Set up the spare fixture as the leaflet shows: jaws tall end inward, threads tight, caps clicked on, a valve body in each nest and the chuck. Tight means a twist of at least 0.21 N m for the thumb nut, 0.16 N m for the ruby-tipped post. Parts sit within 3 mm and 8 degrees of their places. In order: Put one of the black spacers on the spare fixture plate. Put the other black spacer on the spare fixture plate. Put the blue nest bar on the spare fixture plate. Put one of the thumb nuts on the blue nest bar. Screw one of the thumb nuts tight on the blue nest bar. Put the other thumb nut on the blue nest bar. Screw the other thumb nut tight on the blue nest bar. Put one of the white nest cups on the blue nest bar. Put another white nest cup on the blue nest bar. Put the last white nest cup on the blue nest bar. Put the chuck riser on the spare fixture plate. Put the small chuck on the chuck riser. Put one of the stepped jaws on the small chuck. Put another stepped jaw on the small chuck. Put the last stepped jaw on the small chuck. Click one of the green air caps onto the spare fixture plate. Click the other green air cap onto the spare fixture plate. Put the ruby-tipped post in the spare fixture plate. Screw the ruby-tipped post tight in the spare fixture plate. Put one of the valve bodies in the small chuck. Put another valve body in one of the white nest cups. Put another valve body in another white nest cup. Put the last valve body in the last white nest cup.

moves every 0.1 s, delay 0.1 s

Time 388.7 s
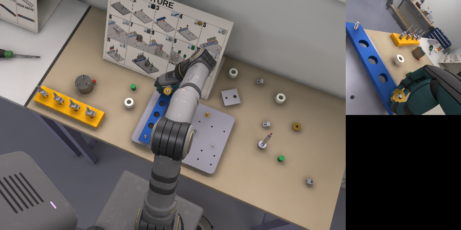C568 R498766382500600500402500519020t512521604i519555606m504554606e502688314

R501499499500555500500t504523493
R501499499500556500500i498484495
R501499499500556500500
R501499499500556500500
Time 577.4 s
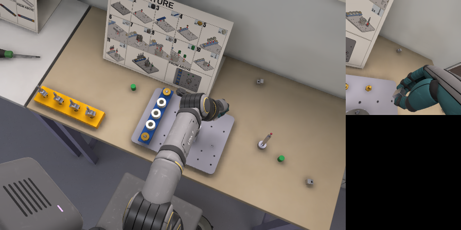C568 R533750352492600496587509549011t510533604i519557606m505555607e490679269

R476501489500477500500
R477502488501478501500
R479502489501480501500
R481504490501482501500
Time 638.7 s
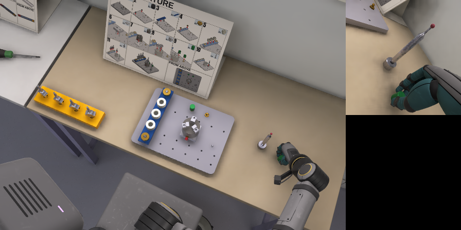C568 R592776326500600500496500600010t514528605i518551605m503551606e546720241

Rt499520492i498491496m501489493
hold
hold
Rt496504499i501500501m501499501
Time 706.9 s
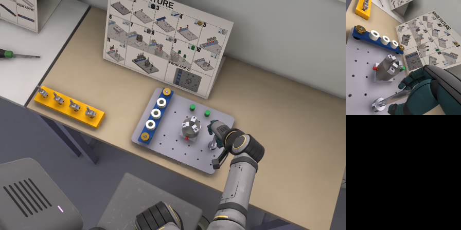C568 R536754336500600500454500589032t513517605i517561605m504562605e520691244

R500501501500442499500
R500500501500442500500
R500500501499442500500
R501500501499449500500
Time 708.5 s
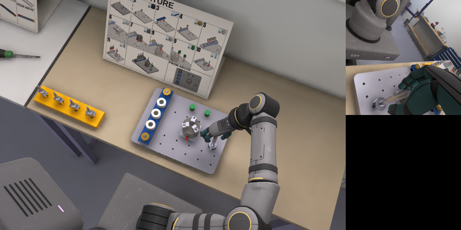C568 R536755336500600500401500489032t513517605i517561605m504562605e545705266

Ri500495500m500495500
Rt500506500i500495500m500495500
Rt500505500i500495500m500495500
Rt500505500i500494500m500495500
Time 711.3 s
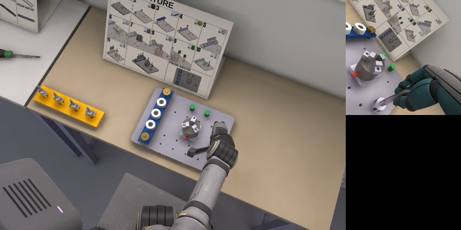C568 R535755336500600500528500596002t511532605i519547606m503545604e498685244

R501500502500545500500t507519493
R502500502500545500500
R502500501500545500500
R502500501500545500500
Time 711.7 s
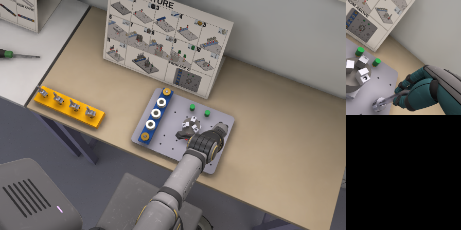C568 R535755336499600500575500566002t512531605i519547606m504545604e480682253

R502500501500545499500
R502500501500545499500e496495528
R502500501500545499500
R502500501500545500500
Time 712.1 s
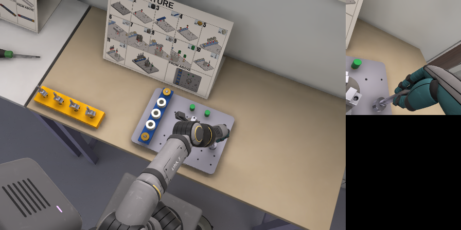C568 R535755336500600500596500528002t512531605i519547606m504545604e476682259

R502500501500545500500t507520492i497487494m500498499
R502500500499545500500
R502499500499545500500
R502500500499545500500
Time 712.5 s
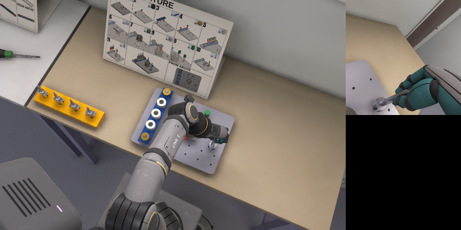C568 R535755336500600501598500479003t513531605i517548606m503545604e482679269

R502499500500545500500
R502499500500546500500
R502499500499546500500
R502499500499545500500
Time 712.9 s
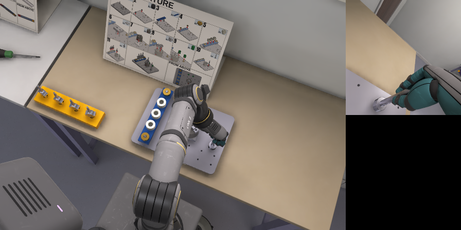C568 R535755336500600501575501434002t514532605i517549606m503545604e494679279

R502499499499543500500
R501500499499537500500
R501499499499529500500
R501499499499517500500
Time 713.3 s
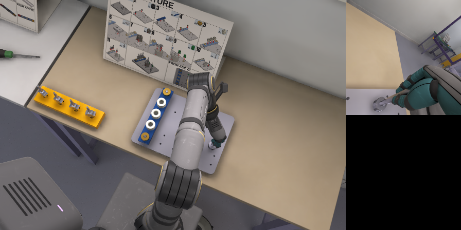C568 R536755336500600501535501406002t514532605i517549606m503544604e507682287

Rt504519492i500486495m501500500
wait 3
Rt501513495i499490496
Rt500503499i500498499
Rt500499500i500501500m500501500
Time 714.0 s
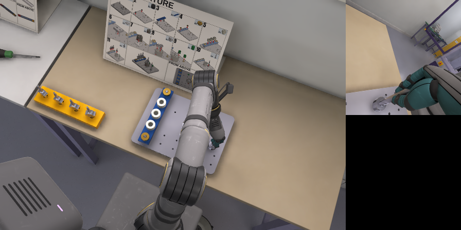C568 R535755336500600500528500404003t515531605i518549606m504545604e508683288

Rt500499500i500502500m500502500
R502499500t500499500i500502500m500503500
Rt500499500i500503500m500503500
Rt500494499i500506499m500508500
Rt499488499i500510500m500515501
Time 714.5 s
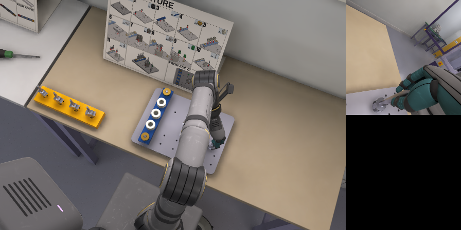C568 R536755336500600500528500404009t514528605i518552606m504548604e508683288

Rm500514501
R500500500i500506500m499508501
Rt499497500
hold
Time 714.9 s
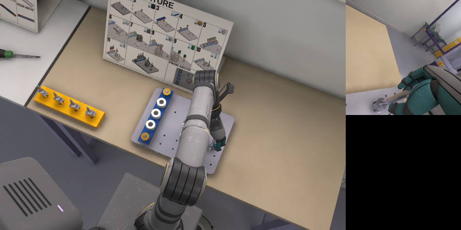C568 R536755336500600500528500404032t513517604i518562606m504562605e508683288

R501500500500498500500i499500500m500499500
R501499500500492500500
R501499500500482500500t500501500
R500499500500466500500
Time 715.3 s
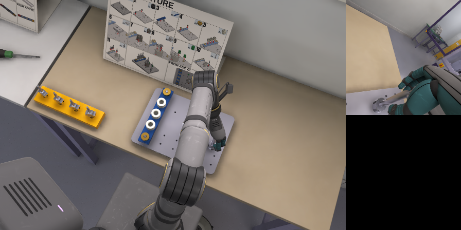C568 R536755336500600500535500406033t513516605i517562606m503561605e507682288

R500500500500454500500
R500499500500445500500
R501499499500442500500
R501499499500441500500
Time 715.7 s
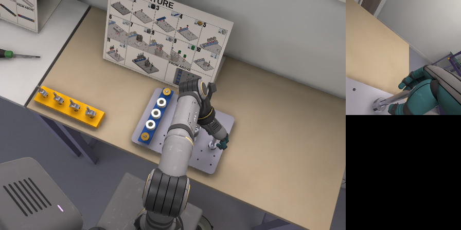C568 R536755336500600500574500432032t513517605i517562606m503561605e499680282

R501500499500442500500
R500500500500442500500
R500499500500442499500
R501499500500441499500
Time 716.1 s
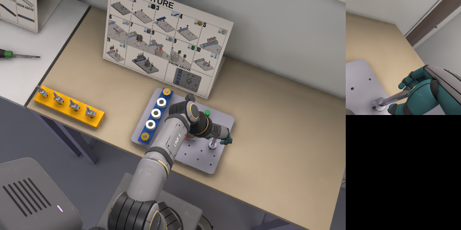C568 R536755336499600500600501491032t513517605i517562606m503561605e483679269

R501499500501441500500
R501499500501441500500
R501499501501441500500
R501499501500441499500
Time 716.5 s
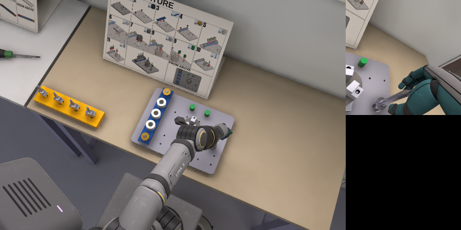C568 R535755336499600500584501554032t513517605i517562606m503561605e477682257

R502500501500442499500
R502501500500442499500
R502501500500441500500
R502501500500441500500
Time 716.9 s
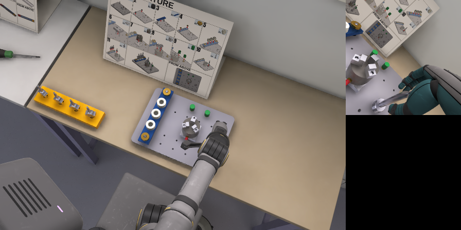C568 R535754336500600500526500597032t513517605i517562606m503561605e495684245

R502501500500441500500e563512498
R502501500500441500500
R501501500500441500500
R501501501500441500500
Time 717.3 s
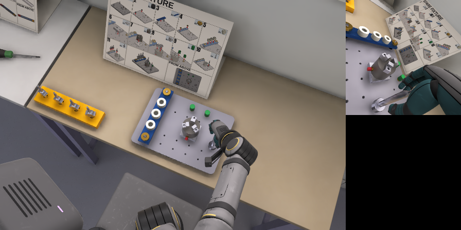C568 R536754336500600500469500595032t513517605i517562606m503561605e510687244

R501501501500441500500
R501501501500441500500
R500501500500441500500
R500501500500442500500
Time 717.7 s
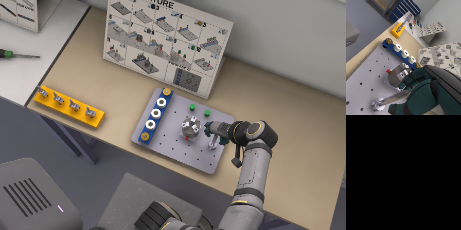C568 R536755336500600501413499549032t513517605i517562606m503561605e532694254

R500500501499445499500
R500500501499455499500
R500500501499468499500
R500500500500482500500
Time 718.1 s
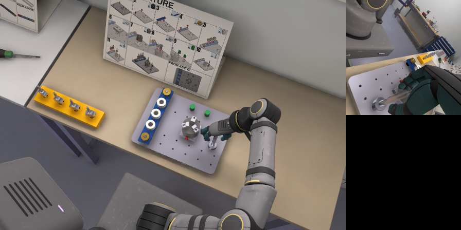C568 R536755336500600500400500496032t513517605i517562606m503561605e541701265

hold
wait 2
Rt500501500i500498500m500499500
Rt500505500i500494500m500495500
Rm500495500
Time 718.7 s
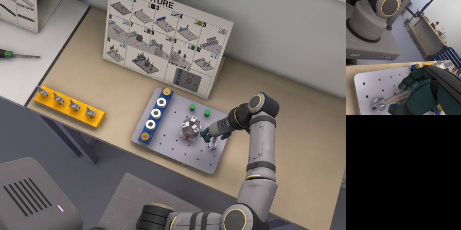C568 R536755336500600500401500489031t513517605i517561606m503561605e542701266

Rt500505500i500494500m500495500
Rt500505500i500494500m500495500
Rt500504500i500494500m500495500
Rt500504500i500494500m500495500
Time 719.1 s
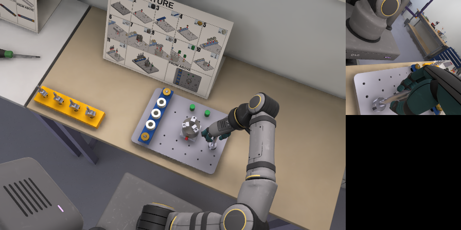C568 R536755336500600500401500489017t513524605i517553606m503554605e542701266

Rt500505500i500493500m500495500
Rt500505500i500493500m500494500
Rt499505500i500499499m500494500
Rt499500500m500494500
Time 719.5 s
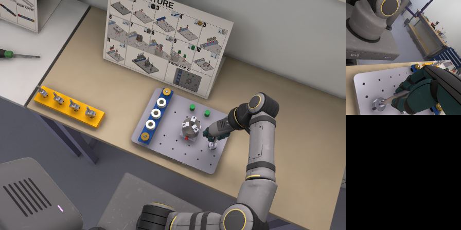C568 R536755336500600500401500489008t513528605i517549607m503549606e542701266

R501501501500505500500t500503499i500495498m500499499
R500501501500512500500t501509497i500488497m500498498
R500501500500523500500t501513495i499486496m500498497
R500500500500533500500t501514495i499486495m500497498
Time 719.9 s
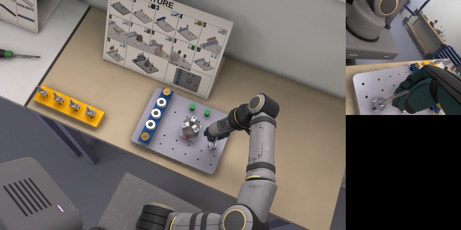C568 R536755336500600500400500494005t513529605i518548606m503546605e542701266

R501500500500541500500t502515495i498486495
R501500501500544500500t503516494m501497499
R501500501500545500500t504517494i498486495m501496499
R501500501500545500500t505517494
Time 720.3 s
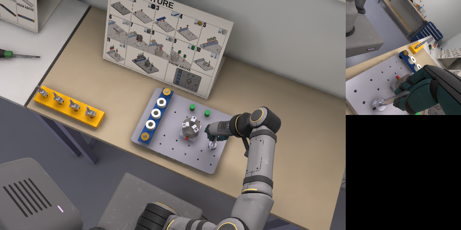C568 R536755336500600500406500533003t511530604i517547606m503545604e536697257

R501500501500545501500i500485494
R501501501500545501500m500496498
R501501501500545501500
R501500501500544500500
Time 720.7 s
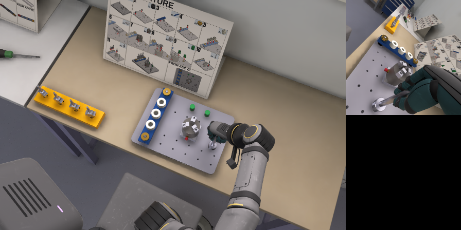C568 R536755336500600500434500575002t511530604i520545606m504545605e524691249

R500500501500544500500t507517494
R500500501500544500500t504516494i495489495
R500500501500545500500
R501500501500545500500
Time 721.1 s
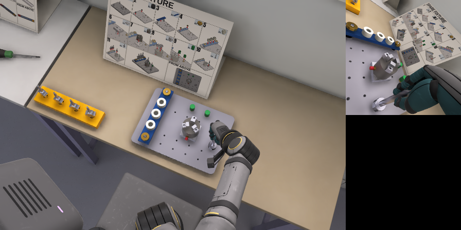C568 R536755336500600500478500597000t509531604i520544606m503544604e510686245

R501500501500545500500
R501500501500544500500
R501500501500544500500
R502500501500545500500
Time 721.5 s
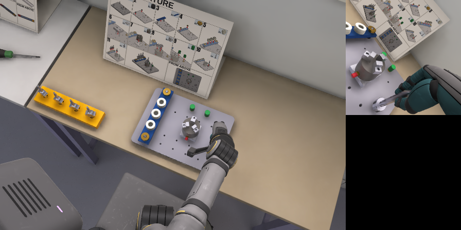C568 R535755336500600500528500596002t509531604i517547607m503544604e494683246

R502500501500545500500t505514495i499485494
R502500500500545500500t505510496i500488495m501499499
R501500500500545500500t504512496i500487495
R501500500500545500500t504511497i499488496
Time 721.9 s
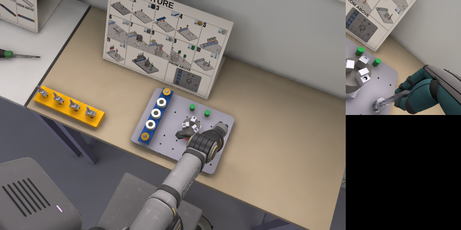C568 R536755336500600500574500567002t509531604i519546606m503544604e478682255

R501500500500545500500
R501500500501545500500
R501500500501545500500t505513496i498488495m500497499
R501500500500545500500t505515495i498487495
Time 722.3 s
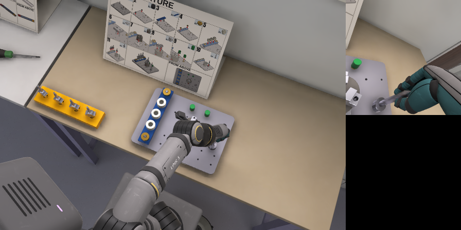C568 R536755336500600500596500529002t509531604i519546606m504545605e474682262

R501500500500545500500t505513495i498489495
R501500500500545500500t506514495i497489495m500496498
R501500500500545500500t506512496
R501500499500545500500t506511497i497490497m500497499
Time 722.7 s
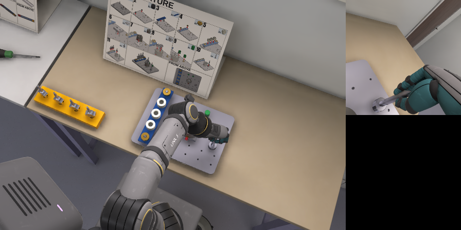C568 R536755336500600500598500479001t508531604i520545606m503545605e481680271

R501500499500545500500t506512496i498489496
R501500499500545500500t506514495i498487495m501496498
R501500499500545500500t507515494i498486494
R501500500500545500500
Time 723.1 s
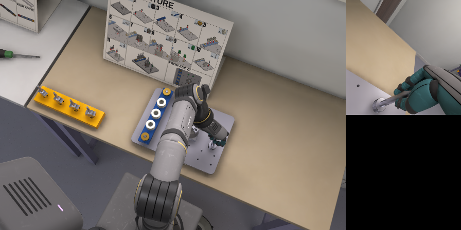C568 R536755336500600500575500434001t507531604i520544606m503545605e497679280

R501500500500540500500t507512496i496491496m500497498
R501500500500533500500t507510497i496493497
R500500500500522500500m500496498
R500500500500512500500
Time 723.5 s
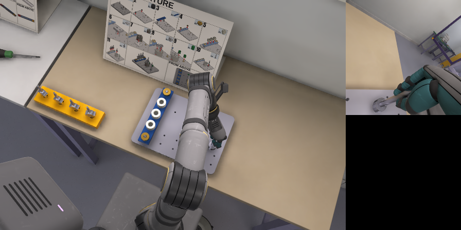C568 R536755336500600500538500407001t506531603i519544606m504546605e509683286

Rm500497499
Rt508512496i498490495m500496498
Rt508510497i498491496m500497499
Rt508511497i498490496
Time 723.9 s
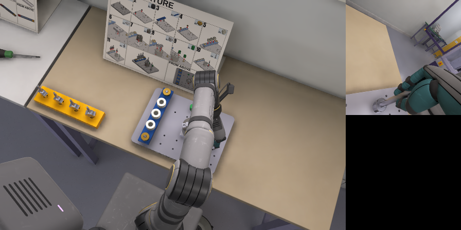C568 R536755336501600500528500404001t506531603i519544606m503545605e511683288

Rt506508498i499493498m500498499
Rt501502500i500498500m500499500
Rt500499500i500501500m500501500
Rt500499500m500502500
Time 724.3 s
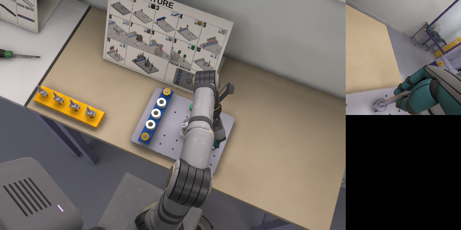C568 R536755336500600500528500404002t506531604i520545606m503546605e511683288

R500500500t500498500i500504500m500503500
Rt501498500i500503499m500503500
Rt503493500i500511499m500507500
Rt505488500i500518497m500512500
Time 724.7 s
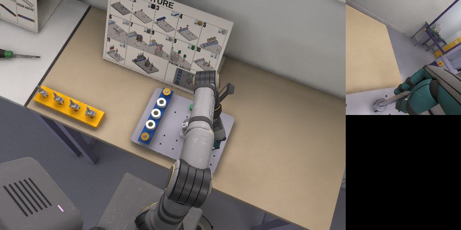C568 R536755336500600500528500404006t505529604i519547607m503548605e511683287

Rt505489501i498518497m500512501
Rt504494500i499508499
Rt502498500i499501501
Rt501499500i500497501
